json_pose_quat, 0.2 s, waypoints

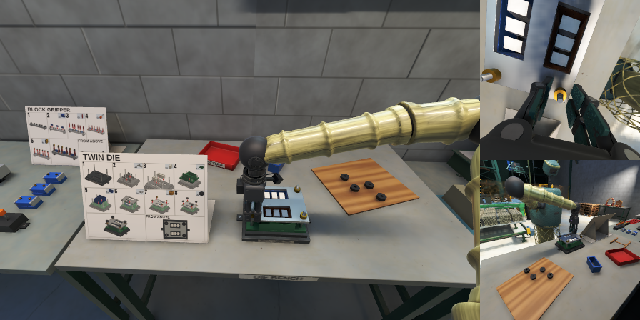R 560 -47 119, 0 0 -100, -100 5 0, 36. Base. Camera 137 -2 659, 79 -1 -62, -1 -100 0
{"arm": {"position": [0.560, -0.047, 0.119], "rotation": [0.000, -0.689, 0.724, 0.000], "gripper": 0.036}, "base": [0.000, 0.000, 0.000]}

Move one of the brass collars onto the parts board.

{"arm": {"position": [0.560, -0.046, 0.117], "rotation": [0.000, -0.693, 0.721, 0.000]}}
